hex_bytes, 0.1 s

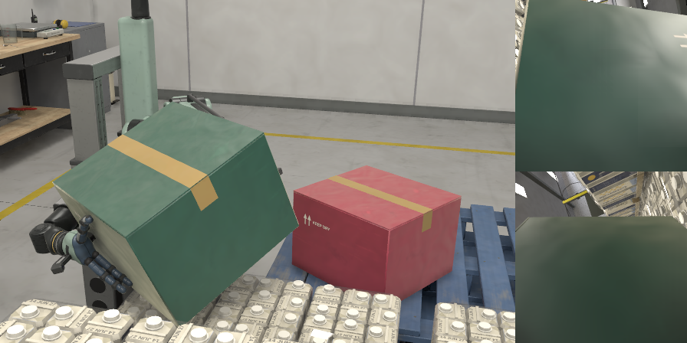R -324 653 1225, 81 -11 -57, 27 94 21, 126, tips 0 -102 125, 12 102 129, -12 102 129. L -20 582 1425, -5 -5 -100, -31 -95 6, 126, tips 0 103 126, 12 -102 129, -12 -103 128. Camera 1627, 0 35 94, 100 0 0

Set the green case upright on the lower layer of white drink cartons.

81884C7F28008008000008008008008008008008008008007E27B8800800800800000800800800800800800800800800
